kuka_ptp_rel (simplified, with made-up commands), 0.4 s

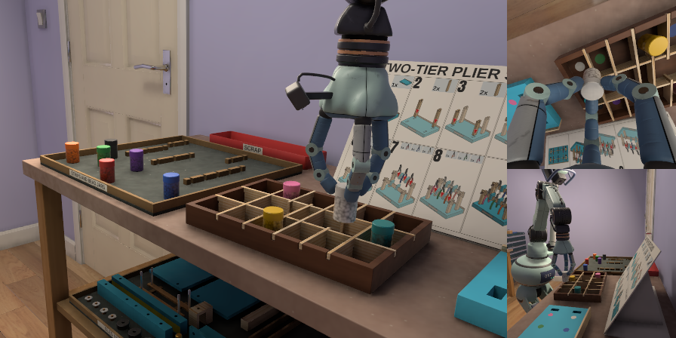R joints 32 31 83 6 59 -95, 462 -296 115, -1 1 -100, 50 87 0, 24, tips 0 -20 146, 18 11 146, -16 10 146. Torso joints 230. Base. Camera 84 -712 280, 48 84 -26, 87 -49 4

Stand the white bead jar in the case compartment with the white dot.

PTP_REL {A1 1.22, A2 4.14, A3 -3.83, A4 0.23, A5 -0.20, A6 -1.35}
GRIP(9.5)
